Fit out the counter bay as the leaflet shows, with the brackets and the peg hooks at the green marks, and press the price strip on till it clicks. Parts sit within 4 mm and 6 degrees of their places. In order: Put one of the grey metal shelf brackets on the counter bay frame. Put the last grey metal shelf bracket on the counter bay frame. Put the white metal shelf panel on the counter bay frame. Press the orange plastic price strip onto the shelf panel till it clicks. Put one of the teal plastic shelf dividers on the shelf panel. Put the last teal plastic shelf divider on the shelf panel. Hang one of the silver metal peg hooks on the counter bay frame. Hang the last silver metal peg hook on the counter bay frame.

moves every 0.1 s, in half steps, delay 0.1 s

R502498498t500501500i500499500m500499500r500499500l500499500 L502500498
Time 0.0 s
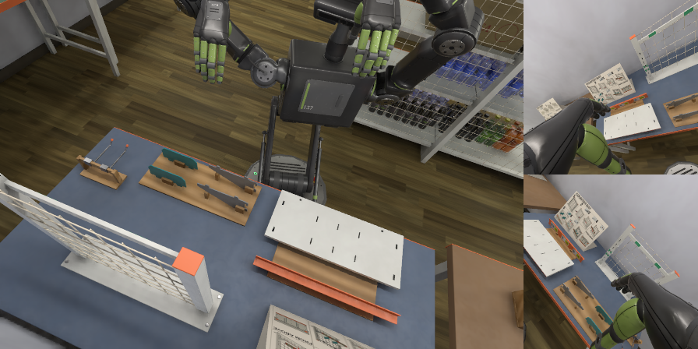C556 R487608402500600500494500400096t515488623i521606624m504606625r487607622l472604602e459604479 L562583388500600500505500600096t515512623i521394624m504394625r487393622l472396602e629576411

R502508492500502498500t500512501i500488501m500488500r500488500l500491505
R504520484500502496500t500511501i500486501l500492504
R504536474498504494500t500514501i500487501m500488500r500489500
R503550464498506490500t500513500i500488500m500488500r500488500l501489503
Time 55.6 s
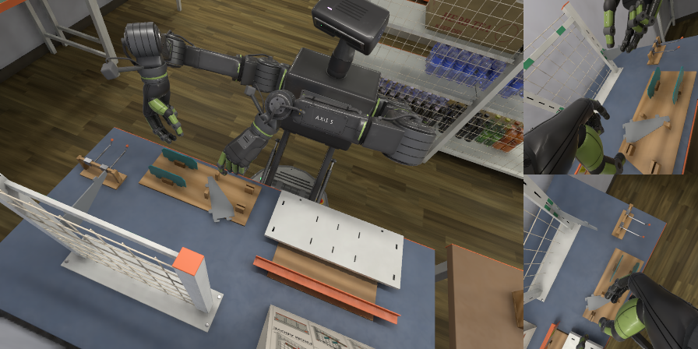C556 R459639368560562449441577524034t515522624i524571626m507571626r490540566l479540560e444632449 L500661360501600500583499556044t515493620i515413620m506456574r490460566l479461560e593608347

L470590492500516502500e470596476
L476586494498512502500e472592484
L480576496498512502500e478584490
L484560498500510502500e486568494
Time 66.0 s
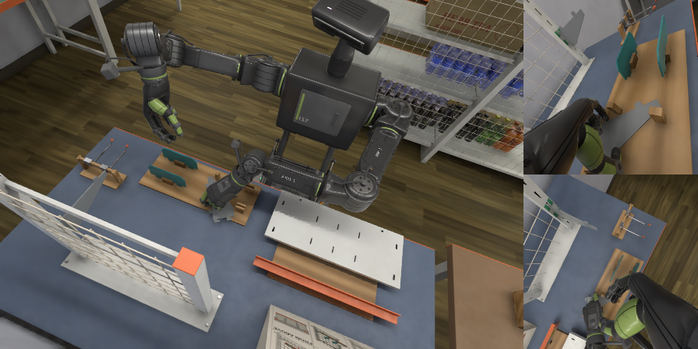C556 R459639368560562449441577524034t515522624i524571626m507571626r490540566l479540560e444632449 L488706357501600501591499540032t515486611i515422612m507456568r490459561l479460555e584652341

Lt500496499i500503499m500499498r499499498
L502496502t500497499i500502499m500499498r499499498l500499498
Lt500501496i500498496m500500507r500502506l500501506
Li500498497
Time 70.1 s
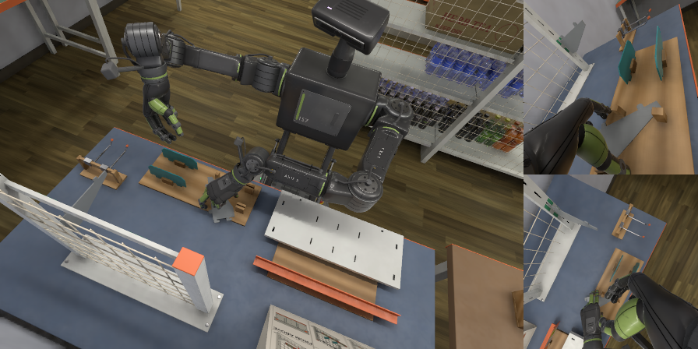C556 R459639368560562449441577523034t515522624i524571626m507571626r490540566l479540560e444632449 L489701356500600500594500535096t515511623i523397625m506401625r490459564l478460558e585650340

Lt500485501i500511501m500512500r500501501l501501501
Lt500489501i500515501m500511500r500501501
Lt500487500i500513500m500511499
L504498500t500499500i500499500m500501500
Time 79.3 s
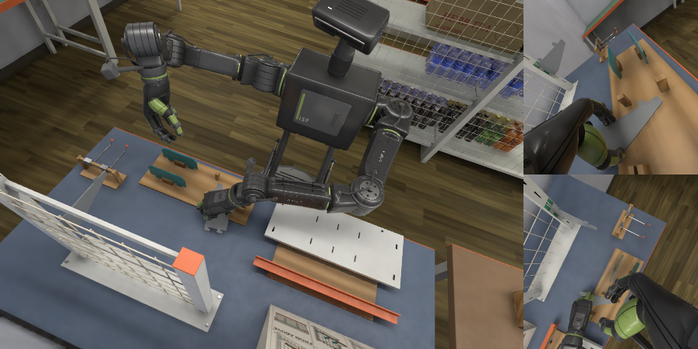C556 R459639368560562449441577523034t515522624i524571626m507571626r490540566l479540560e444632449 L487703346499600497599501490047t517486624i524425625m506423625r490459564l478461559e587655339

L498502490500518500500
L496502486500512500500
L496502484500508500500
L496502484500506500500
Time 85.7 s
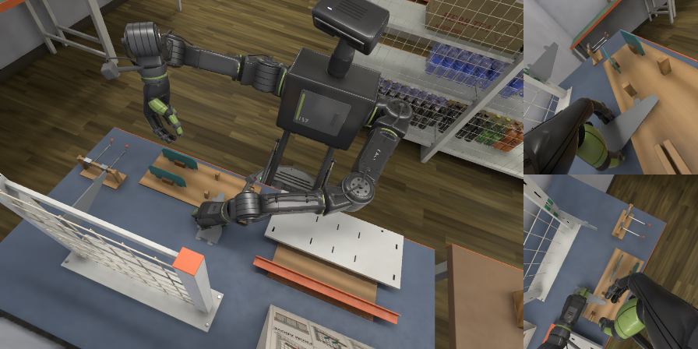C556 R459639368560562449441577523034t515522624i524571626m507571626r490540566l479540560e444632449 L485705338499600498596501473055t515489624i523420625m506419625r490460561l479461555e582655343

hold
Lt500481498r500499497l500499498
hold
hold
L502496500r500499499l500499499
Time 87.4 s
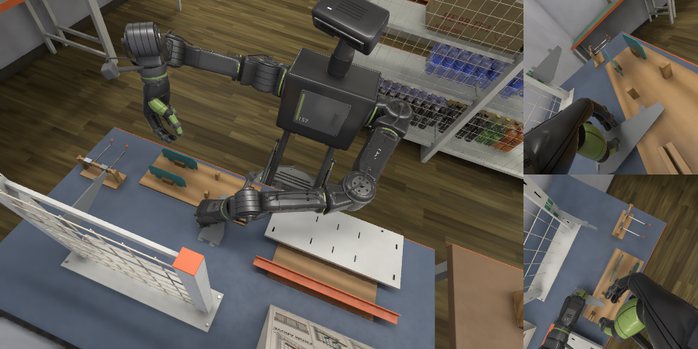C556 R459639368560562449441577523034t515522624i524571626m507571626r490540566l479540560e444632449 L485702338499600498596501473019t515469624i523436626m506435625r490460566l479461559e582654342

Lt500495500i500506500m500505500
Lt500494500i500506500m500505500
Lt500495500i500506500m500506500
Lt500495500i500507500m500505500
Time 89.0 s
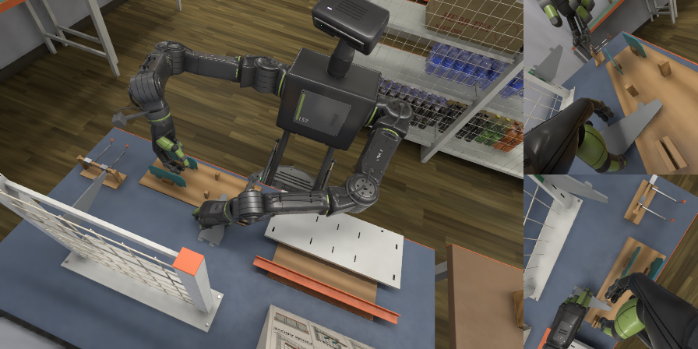C556 R463667359569552450450584519034t515522624i524571626m507571626r490540566l479540560e443642452 L486702337498600498597501474069t515496624i523411625m506412626r490460566l479461560e584654341

R514558484498498494500 L506500498
R522552482498498496500 L506498498500500502500
R528546482
R528534486 L504498500
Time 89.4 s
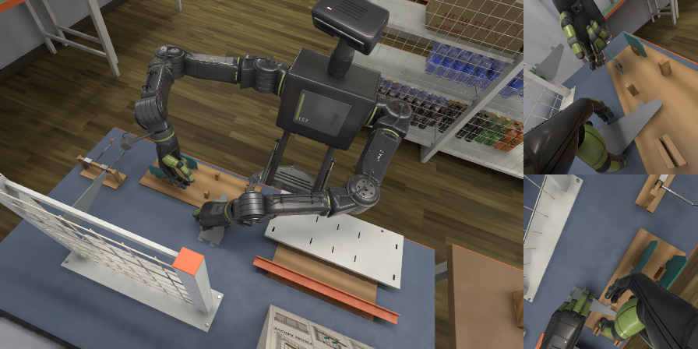C556 R466678356572549451453586518034t515522624i524571626m507571626r490540566l479540560e443644451 L487702337498600499597502475069t515496624i523411625m506412626r490460566l479461560e585655341

R524522492e500498494 L504498500e498502502
R516512496500500498500 L504498500500498500500
hold
hold
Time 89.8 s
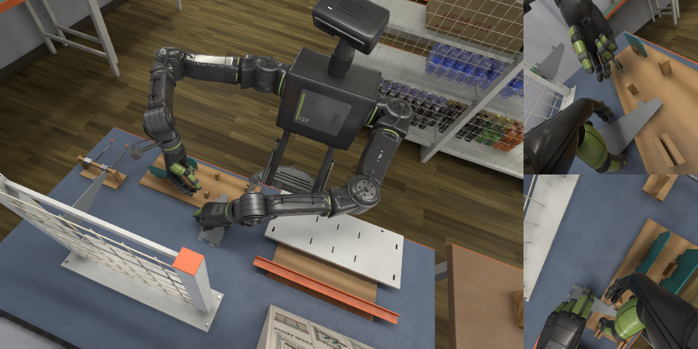C556 R470682354572549451454587518034t515522624i524571626m507571626r490540566l479540560e443645449 L487702336498600499597502475069t515496624i523411625m506412626r490460566l479461560e585655341

hold
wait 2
L502502502
L502508502
L502512500
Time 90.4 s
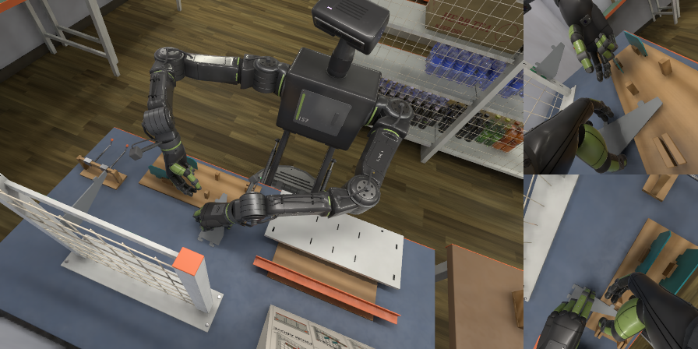C556 R470682354572549451454587518034t515522624i524571626m507571626r490540566l479540560e443645449 L487703337498600499597502475069t515496624i523411625m506412626r490460566l479461560e585656341

L504510500
L504506500
L504504500
hold
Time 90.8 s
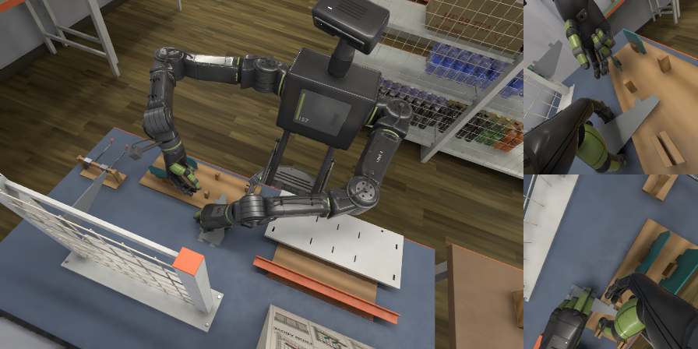C556 R470682354572549450454587518034t515522624i524571626m507571626r490540566l479540560e443645449 L487705336498600499597502475069t515496624i523411625m506411626r490460566l479461560e585657341

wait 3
Lt499500501
hold
Lm500500499
hold
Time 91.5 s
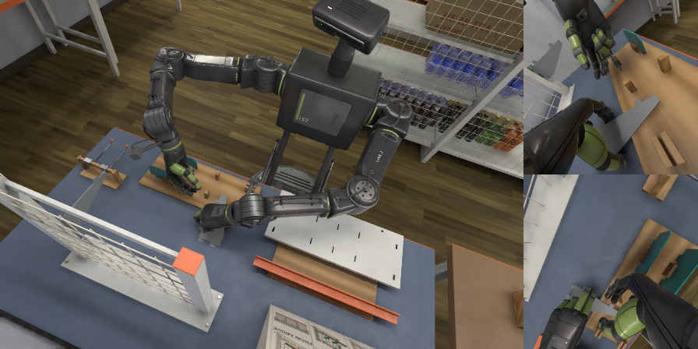C556 R470682354572549450454587518034t515522624i524571626m507571626r490540566l479540560e443645449 L487705336498600499597502475069t515495625i523411625m506411625r490460566l479461560e585656341

hold
Lt499498499i500505500m500505500
L502500502
L500500502500500500500t500498500i500505500m500505501
L500500502t500495500
Lt500496500i500501500m500501500
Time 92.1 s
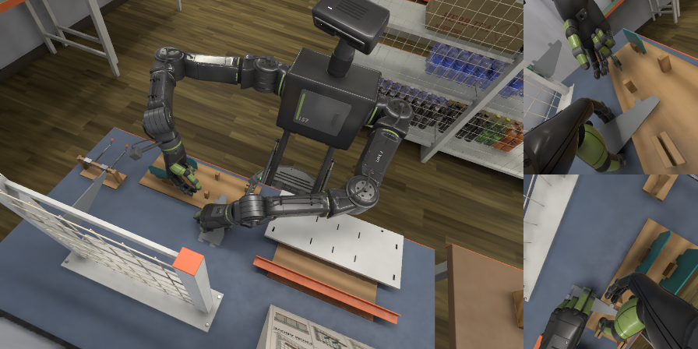C556 R470682354572549451454587518034t515522624i524571626m507571626r490540566l479540560e442645449 L487705336498600499597501476064t515495624i523416625m506416625r490460566l479461560e585656341

Lt501492500i500502500m500502499r500500498l500500498
Lt501491500i500503500m500503499r500500497
Lt501490500i500504500m500505500r500500497l501500497
Lt500490500i500504500m500505500r500500497
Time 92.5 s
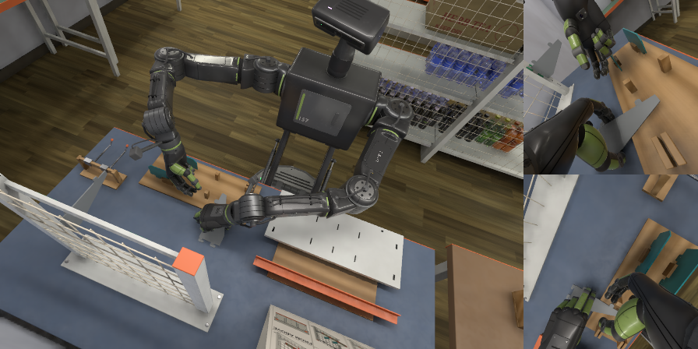C556 R470682354572549451454587518034t515522624i524571626m507571626r490540566l479540560e443645449 L487705336498600499597501475058t515491624i523419625m506417625r490460564l479461558e585656341

Lt500492500r500500497l501500498
Lt500494500r500500497l500500498
Lt500495500i500501500m500503500l500500498
Lt500496500m500502500r500499499l500499499
Lt500497500r500499500
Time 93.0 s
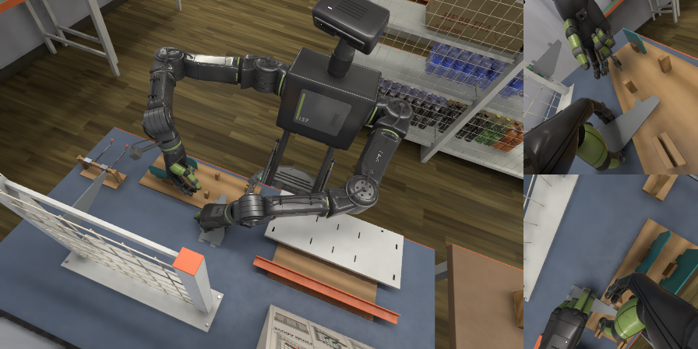C556 R470682354572549450454587518034t515522624i524571626m507571626r490540566l479540560e442645449 L487705336498600499597501475057t515491625i524420626m506418625r490460560l479460555e585656341

L504500504t500498500i500500499r500499502l500500501
L504500506m500501500l500501502
L506500508r500500503l500501502
L506498510i500500501l500500502
L506498512t502499500
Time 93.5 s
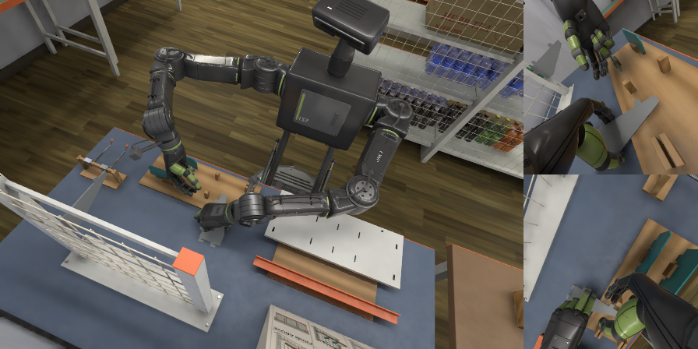C556 R470682354572549451454587518034t515522624i524571626m507571626r490540566l479540560e442645449 L487705337498600499597501475057t514491624i524419625m506418626r491459563l479461557e586656341

L506500510500500500500
L508500510t501499500r500500501l500500501
L508498510
L506498508t501499500i500498500m500499500r499500502l500500501
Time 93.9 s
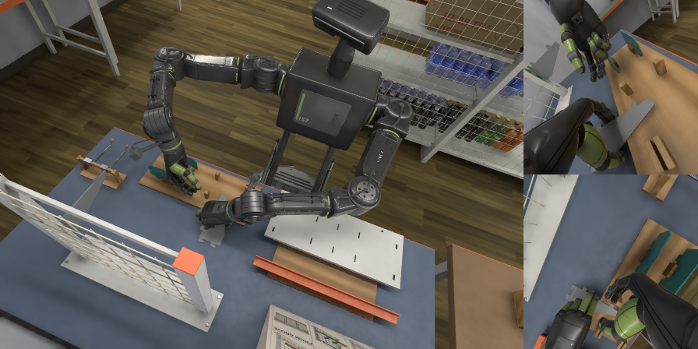C556 R470682354572549451454587518034t515522624i524571626m507571626r490540566l479540560e443645449 L488705339499600499597501475056t514490624i524419626m506418626r491459564l478460558e587656340

L502498500l500500501
hold
hold
Ll501501501
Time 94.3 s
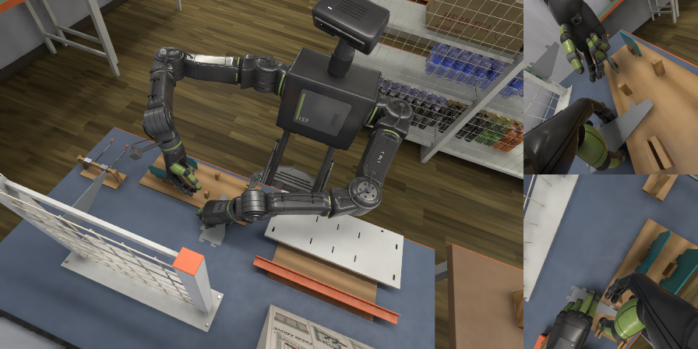C556 R470682354572549450454587518034t515522624i524571626m507571626r490540566l479540560e443645449 L488705339499600499597501475057t515489624i524418626m506417626r490459566l479461560e587656340

Lt500499500
Lt500497500i500502500m500503500
L502498502t500494500i500504500m500505500
L502498504i500504500m500505500
Lt499500500i500505500m500500499
L502500504i500505500
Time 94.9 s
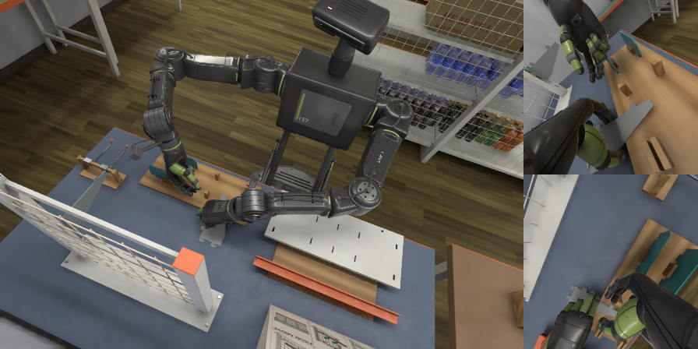C556 R470682354572549451454587518034t515522624i524571626m507571626r490540566l479540560e443645449 L488705340499600499597501475052t515488624i524421626m506420626r490459566l479461560e587656340

Lt500499500i500501500m500501500
L504502502t501493500i500502500m500504500l500500499
Lt502487499i500504499m500506499r500500497l500500497
L502504502t502485499i500506499m500507499l501500497
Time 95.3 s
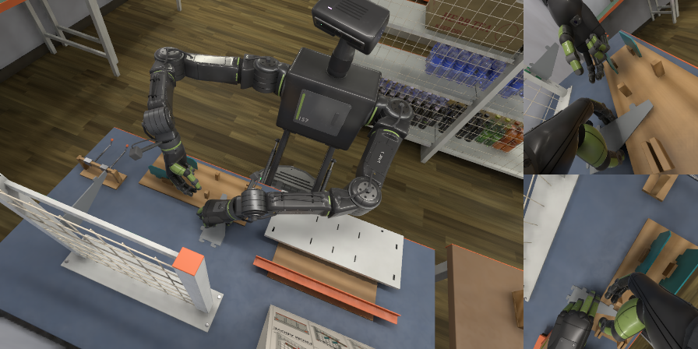C556 R470682354572549451454587518034t515522624i524571626m507571626r490540566l479540560e442645449 L488705340498600499597501475052t514488624i524422626m506420625r490459566l479461559e587656340

Lr500500497
Lt502485498i499506499r500500497l501499497
Li499506499m499507499
Lr500500497l500500498
Lr500499497l500500498
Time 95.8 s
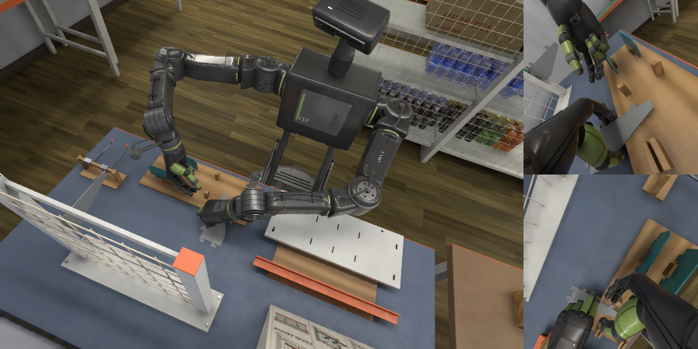C556 R470682354572549450454587518034t515522624i524571626m507571626r490540566l479540560e443645449 L488705340499600498597501475050t514488624i523424625m506422625r490460561l479460555e586656340

hold
Lr500499497l500499498
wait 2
Lr500499499l500499499
hold
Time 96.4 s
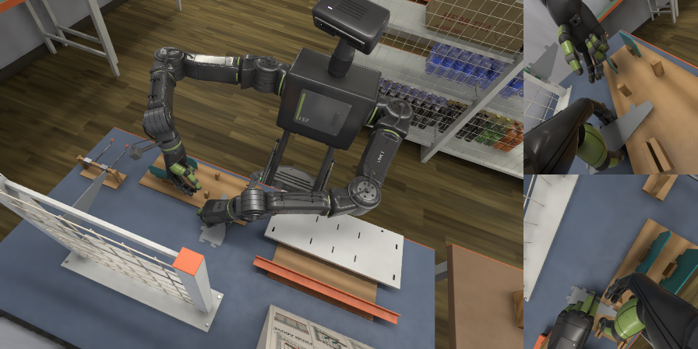C556 R470682354572549451454587518034t515522624i524571626m507571626r490540566l479540560e443645449 L488705340499600499597501475049t515487624i523424625m506422625r490458556l478459551e586656340

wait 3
L502498502
hold
L502496502
L504492502
L504490500
L504488500
L502486500
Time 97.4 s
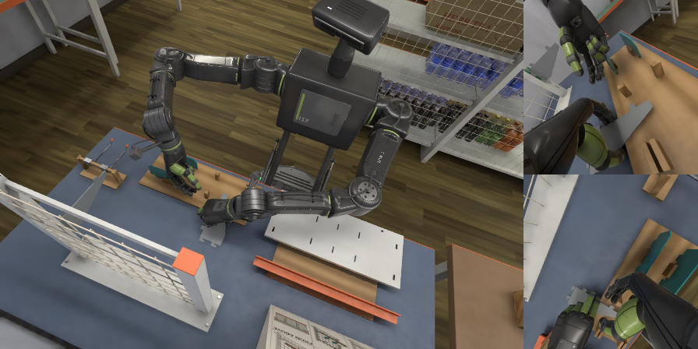C556 R470682354572549451454587518034t515522624i524571626m507571626r490540566l479540560e442645450 L488704340498600499597501475049t515487624i523424625m506422626r490458556l478459551e587656340

L502486502
L502488502
L504490502
hold
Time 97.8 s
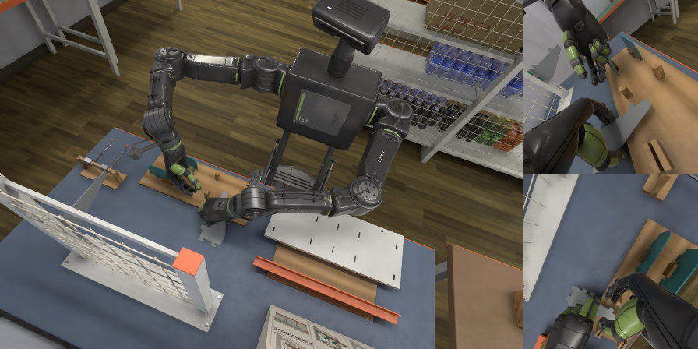C556 R470682354572549451454587518034t515522624i524571626m507571626r490540566l479540560e442645450 L488702340498600499597501475049t515487624i523424625m506422626r490458556l478459551e587655340

L502496500
Lt500490499i500507499m500506499r500499499
Lt500494499i500506499m500505499
Lt499502502i501502501m501503501r500502510l501502508
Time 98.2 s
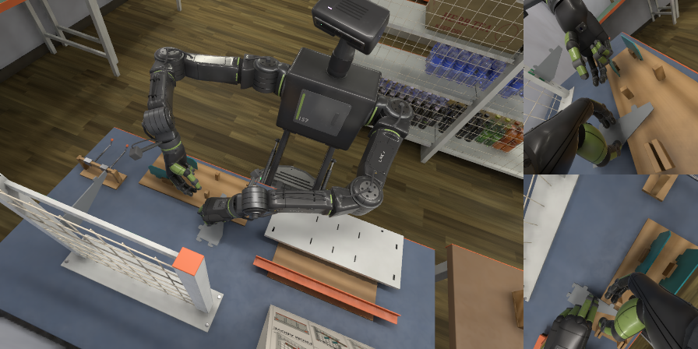C556 R470682354572549450454587518034t515522624i524571626m507571626r490540566l479540560e443645450 L488702340498600499597501475026t516471623i523432624m506430624r490457556l478459551e587655340

Lt499502502i501501501m501502501
Lt499501502i500501501m500503501
Lt499497500i500504500m500504500
Lt500495500i500504500m500504500
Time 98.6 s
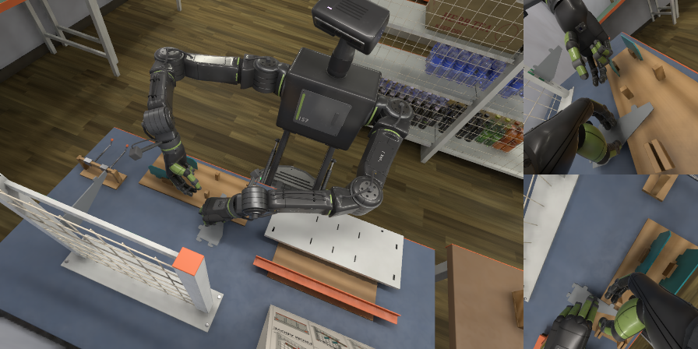C556 R470682354572549450454587518034t515522624i524571626m507571626r490540566l479540560e443645449 L488702340498600499597501475024t515473624i524434625m506433625r490460566l479461559e587655340

Lt500495500i500504500m500504500
Li500504500m500504500
Lt500496500i500504500m500504500
Lt500496500i500504500m500504500
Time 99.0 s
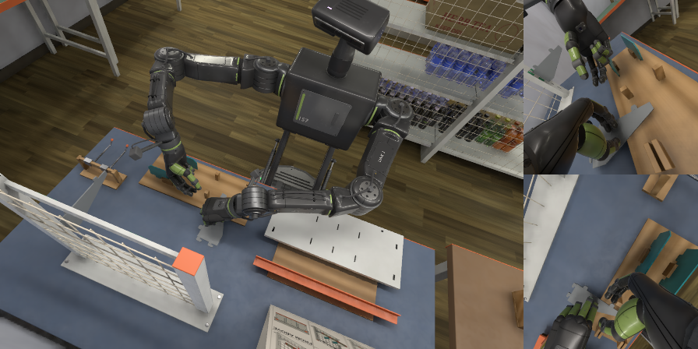C556 R470682354572549451454587518034t515522624i524571626m507571626r490540566l479540560e443645449 L488702340498600499597501475014t515467624i524438625m506438625r490460566l479461559e587655340

Lt500496500i500504500m500504500
Lt500496500i500505500m500504500
Lt500495500i500505500m500505500
Lt500502500i500499500m500497500
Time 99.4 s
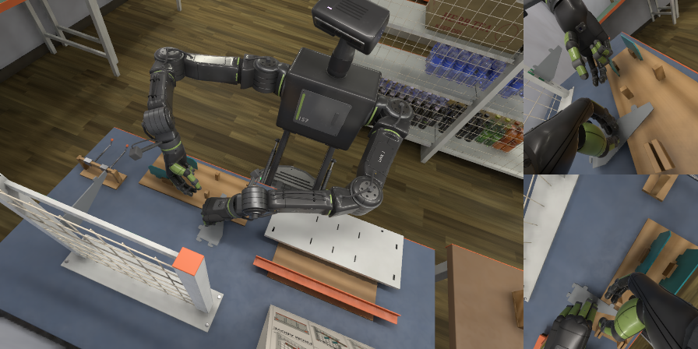C556 R470682354572549451454587518034t515522624i524571626m507571626r490540566l479540560e443645449 L488702340498600499597501475003t515462624i524444625m506444625r490460566l479461559e587655340

R498488506 L502496502t500518500i500482500m500483500
R494478512 L502496504t500520500i500481500m500481500
R490462520 L504496508i500484500m500486500
R486450526 L504498510500502500500
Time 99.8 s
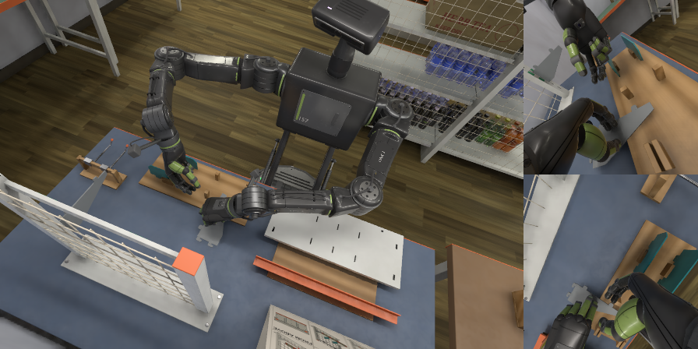C556 R469680355572549450454587518034t515522624i524571626m507571626r490540566l479540560e443644451 L488702340498600499597501475028t515475625i524432626m506431625r490460566l479461559e587655340

R485442534 L504498510
R487440540 L502498512498502500500
R497450552498502498500 L502498512498502500500
R507464566496504498500 L502496512
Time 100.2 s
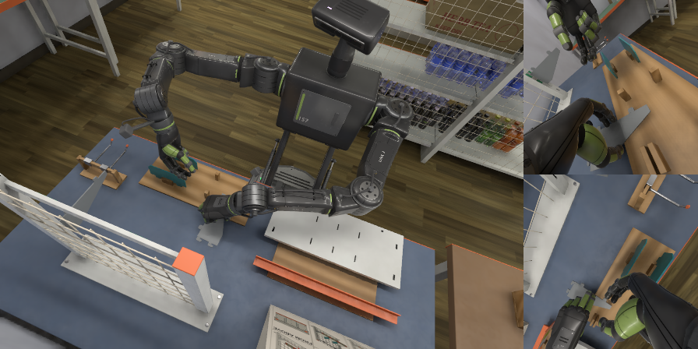C556 R465667364572548450454587518034t515522624i524571626m507571626r490540566l479540560e443642459 L488702343499600498597501474041t515481624i524425625m506425625r490460566l479461559e587655340

R511472574496504498500 L504498512500502500500
R513476576496504496500 L504498512
R515478574496506496500 L504498512498502500500
R515478570496506498500 L502498512
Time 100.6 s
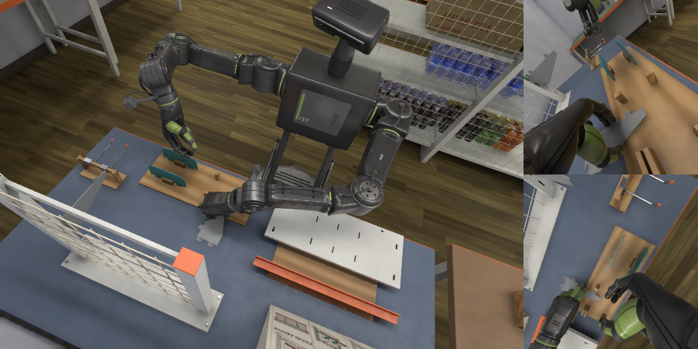C556 R467662379571545445457589517034t515522624i524571626m507571626r490540566l479540560e447644475 L488702345499600498596501473041t515481624i524425625m506425625r490460566l479461559e587655340

R515478570496504498500 L502496512500502500500
R515478572496504496500 L504498512500502500500
R513480570498504496500e533520558 L504498512500502500500
R511482564498502498500e529524546 L504498510500502500500
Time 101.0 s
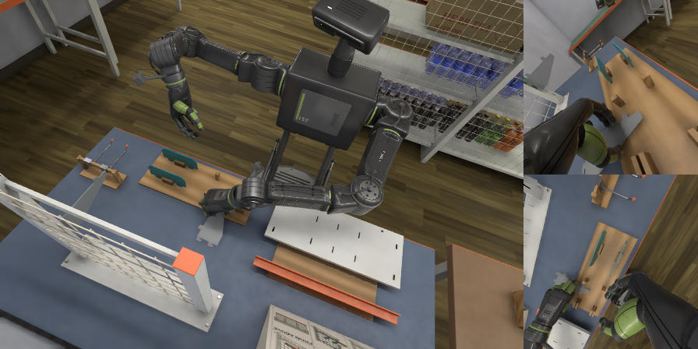C556 R470658393569542441459590516034t515522624i524571626m507571626r490540566l479540560e452645486 L489702347499600497596500472041t515481624i524425625m506425625r490460566l479461559e587655340

R509484548498502498500e525516540 L504496508
R507488534498502498500e522510532
R504494518
R502498506 L502498500
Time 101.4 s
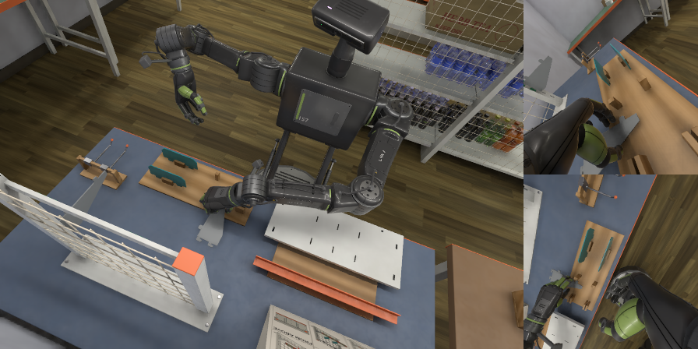C556 R471655404568540439461591515034t515522624i524571626m507571626r490540566l479540560e458649496 L489701349499600497596500471041t515481624i524425625m506425625r490460566l479461559e587655339

R502498500
hold
hold
L502500502
L500504502
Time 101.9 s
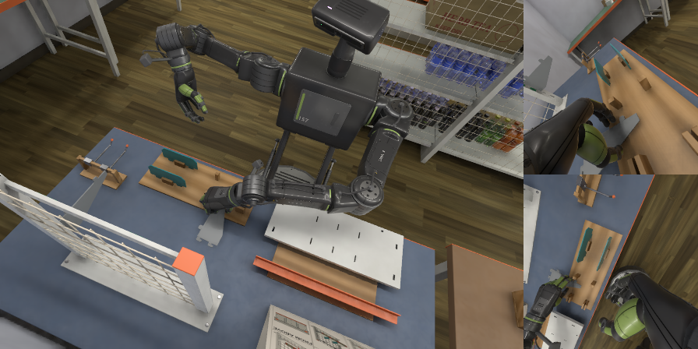C556 R471655405569540439461591515034t515522624i524571626m507571626r490540566l479540560e458649496 L489702349499600497596500471041t515481624i524425625m506425625r490460566l479461559e587655339

L500508502
L500506500
L502504500
hold
